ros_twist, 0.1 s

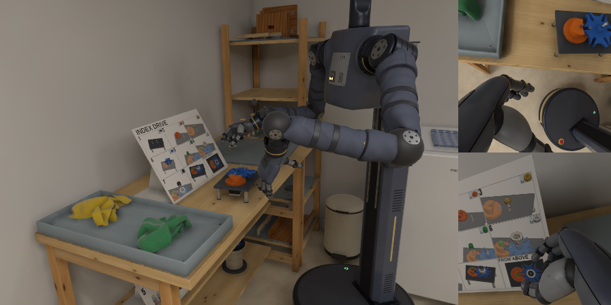R 494 -247 978, 64 50 -59, 62 -78 0, 19, tips 15 23 124, 15 71 125, 6 43 74, -10 41 66, -21 39 59. L 425 264 999, -68 -35 -64, -73 27 63, 96, tips 15 12 123, 21 -106 124, 4 -106 125, -13 -107 122, -28 -104 102. Base. Camera 749 1161 1375, -17 -94 -30, -98 19 -5

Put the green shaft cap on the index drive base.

right_twist: {linear: {x: 0.006, y: -0.239, z: 0.002}, angular: {x: 0.04, y: -0.03, z: -0.45}}
right_gripper: {position: 0.019}
right_thumb: {thumb_x: 0.000, thumb_y: 0.000, thumb_z: 0.000}
right_index: {index_x: 0.000, index_y: 0.000, index_z: 0.000}
right_middle: {middle_x: 0.000, middle_y: 0.000, middle_z: 0.000}
right_ring: {ring_x: 0.000, ring_y: 0.000, ring_z: 0.000}
right_little: {little_x: 0.000, little_y: 0.000, little_z: 0.000}
left_twist: {linear: {x: 0.000, y: 0.000, z: 0.000}, angular: {x: 0.00, y: 0.00, z: 0.00}}
left_gripper: {position: 0.096}
left_thumb: {thumb_x: 0.000, thumb_y: 0.000, thumb_z: 0.000}
left_index: {index_x: 0.000, index_y: 0.000, index_z: 0.000}
left_middle: {middle_x: 0.000, middle_y: 0.000, middle_z: 0.000}
left_ring: {ring_x: 0.000, ring_y: 0.000, ring_z: 0.000}
left_little: {little_x: 0.000, little_y: 0.000, little_z: 0.000}
cmd_vel: {linear: {x: 0.000, y: 0.000}, angular: {z: 0.00}}
